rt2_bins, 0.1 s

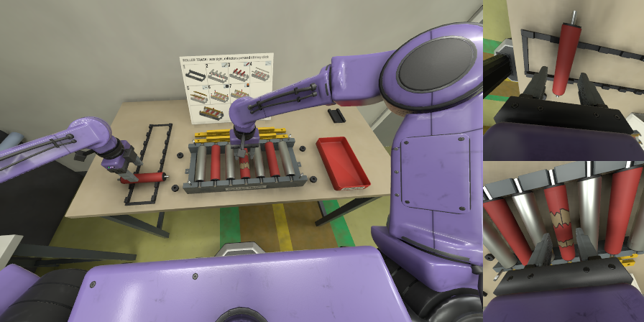R 474 -37 100, 0 0 -100, -1 100 0, 47. L 439 372 85, 0 0 -100, 100 1 0, 59. Base. Head -4 57. Camera 119 -4 612, 54 -4 -84, -6 -100 0

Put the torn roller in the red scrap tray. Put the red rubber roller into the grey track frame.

0 128 128 121 128 126 128 127 128 128 118 128 128 128 94 128 128 128 128 128
